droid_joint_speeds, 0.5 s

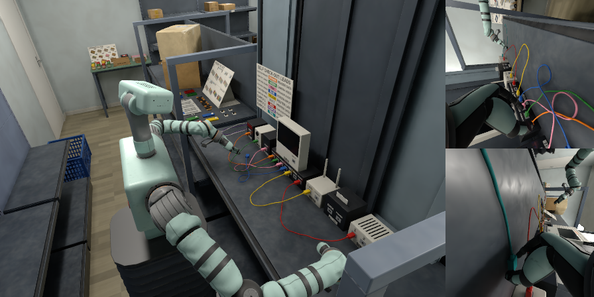R joints 25 58 -21 74 130 -66 -108, 533 -374 15, 70 10 -71, -13 99 1, 17, tips 12 18 105, 13 60 105, 5 36 62. L joints 15 72 -19 130 69 -53 -22, 436 259 115, 67 18 -72, -25 97 1, 14, tips 13 -20 104, 13 -58 105, 5 -36 62. Torso joints 387. Base. Camera -6 -838 882, 27 80 -53, 93 -36 -7

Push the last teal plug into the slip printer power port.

[0.00, -0.02, 0.00, -0.02, 0.00, 0.00, -0.01, 0.89, 0.000, 0.012, 0.000, 0.000, -0.010, 0.000, 0.000, 0.000, 0.000, 0.00, 0.00, 0.00, 0.00, 0.00, 0.00, 0.00, 0.83, 0.000, 0.000, 0.000, 0.000, 0.000, 0.000, 0.000, 0.000, 0.000, 0.000, 0.000, 0.000, 0.000]
